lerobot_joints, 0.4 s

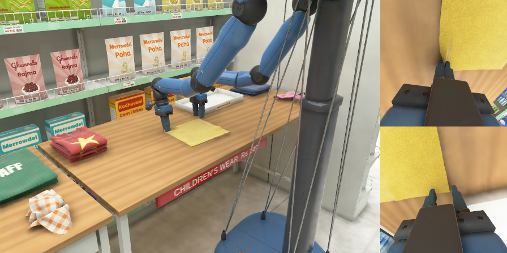R joints -20 22 71 1 -96 -60, 528 -47 835, -5 1 -100, 98 -18 -5, 40. L joints -6 31 51 -1 -96 -94, 555 167 815, -24 4 -97, -96 17 24, 4. Torso joints 737. Base. Camera -518 1152 1454, 62 -67 -40, -74 -68 -1
{"right_j1.pos": -20.0, "right_j2.pos": 21.9, "right_j3.pos": 71.0, "right_j4.pos": 1.5, "right_j5.pos": -95.5, "right_j6.pos": -59.7, "right_grip.pos": 43, "left_j1.pos": -6.2, "left_j2.pos": 31.4, "left_j3.pos": 51.0, "left_j4.pos": -0.8, "left_j5.pos": -96.2, "left_j6.pos": -94.1, "left_grip.pos": 5, "t1.pos": 737.3, "forward.pos": 0.0, "left.pos": 0.0, "turn_left.pos": 0.0}

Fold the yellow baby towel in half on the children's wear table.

{"right_j1.pos": -19.9, "right_j2.pos": 22.7, "right_j3.pos": 67.5, "right_j4.pos": 1.5, "right_j5.pos": -92.9, "right_j6.pos": -59.8, "right_grip.pos": 43, "left_j1.pos": -6.2, "left_j2.pos": 31.5, "left_j3.pos": 50.6, "left_j4.pos": -0.8, "left_j5.pos": -96.0, "left_j6.pos": -94.1, "left_grip.pos": 2, "t1.pos": 737.2, "forward.pos": 0.0, "left.pos": -0.1, "turn_left.pos": 0.0}
